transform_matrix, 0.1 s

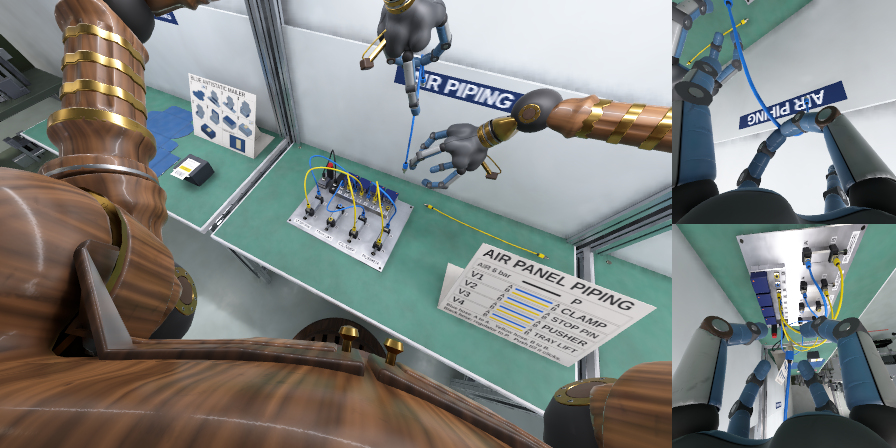R 669 -123 344, 14 52 -84, -45 79 42, 70, tips 0 -45 179, 45 0 179, 0 45 179, -44 0 179. L 768 -28 580, 50 -39 -77, 11 91 -39, 0, tips 0 7 164, 116 0 177, -1 -9 164, -129 0 171. Base. Camera 104 15 871, 49 13 -86, 25 -97 0
right matrix: -0.885 -0.445 0.137 0.669 -0.317 0.791 0.524 -0.123 -0.341 0.420 -0.841 0.344; gripper: 0.070; thumb: 0.000 -0.045 0.179; index: 0.045 0.000 0.179; middle: 0.000 0.045 0.179; ring: -0.044 0.000 0.179
left matrix: -0.859 0.113 0.499 0.768 -0.107 0.914 -0.391 -0.028 -0.500 -0.390 -0.773 0.580; gripper: 0.000; thumb: 0.000 0.007 0.164; index: 0.116 0.000 0.177; middle: -0.001 -0.009 0.164; ring: -0.129 0.000 0.171
base: 0.000 0.000 0.000

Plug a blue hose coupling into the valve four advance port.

right matrix: -0.884 -0.445 0.146 0.684 -0.314 0.795 0.519 -0.104 -0.347 0.413 -0.842 0.345
left matrix: -0.858 0.113 0.501 0.776 -0.108 0.914 -0.391 -0.026 -0.502 -0.390 -0.772 0.575; thumb: 0.000 -0.012 0.146; middle: 0.000 0.019 0.137; ring: -0.130 0.000 0.171
